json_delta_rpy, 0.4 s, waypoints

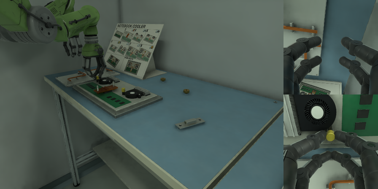R 455 67 38, 0 0 -100, -100 0 0, 8, tips 19 -12 147, 18 12 147, -18 6 146, -18 -5 146. L 460 317 108, 0 0 -100, -12 99 0, 29, tips 18 23 146, 18 -22 147, -18 -23 146, -18 23 146. Base. Camera 89 -707 283, 59 70 -39, 76 -65 -1

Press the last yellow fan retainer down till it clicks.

{"right": {"position": {"x": 0.8, "y": 0.0, "z": 5.2}, "rotation": {"roll": 0.0, "pitch": -0.2, "yaw": 0.0}, "grip": 0.00, "thumb": {"thumb_x": -0.1, "thumb_y": 10.9, "thumb_z": -4.8}, "index": {"index_x": 0.0, "index_y": -16.8, "index_z": -7.2}, "middle": {"middle_x": 0.0, "middle_y": -11.4, "middle_z": -5.4}, "ring": {"ring_x": 0.0, "ring_y": 11.0, "ring_z": -5.0}}, "left": {"position": {"x": -0.4, "y": -0.1, "z": 0.2}, "thumb": {"thumb_x": 0.0, "thumb_y": 0.1, "thumb_z": 0.0}, "index": {"index_x": 0.0, "index_y": -0.2, "index_z": 0.0}, "middle": {"middle_x": 0.0, "middle_y": 0.5, "middle_z": 0.0}, "ring": {"ring_x": 0.0, "ring_y": 0.2, "ring_z": 0.2}}, "base": {"forward": -0.1, "left": 0.1, "turn_left": 0.0}}
